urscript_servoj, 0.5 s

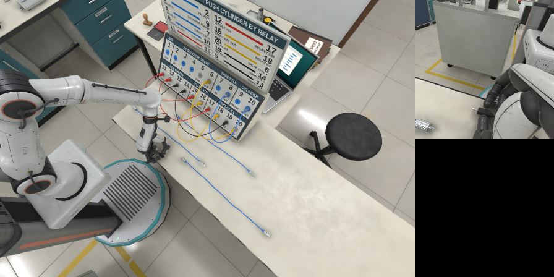R joints 11 32 110 -54 91 169, 414 -221 -2, -2 -44 -90, -100 4 1, 6, tips 24 47 154, 25 87 157, 9 62 105, -14 57 94, -30 56 84. Torso joints 474. Base. Camera 399 -587 892, 24 26 -93, 65 -76 -5
servoj([0.1870, 0.5579, 1.9268, -0.9424, 1.5968, 2.9490])
rq_move(243)
set_thumb([0.024, 0.047, 0.154])
set_index([0.025, 0.087, 0.157])
set_middle([0.009, 0.062, 0.105])
set_ring([-0.014, 0.057, 0.094])
set_little([-0.030, 0.056, 0.084])
set_torso([0.474])
set_base([0.000, 0.000, 0.0000])

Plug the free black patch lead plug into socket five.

servoj([0.1874, 0.5602, 1.9263, -0.9423, 1.5962, 2.9492])
rq_move(255)
set_thumb([0.024, 0.052, 0.154])
set_index([0.026, 0.080, 0.157])
set_middle([0.008, 0.062, 0.105])
set_ring([-0.014, 0.058, 0.094])
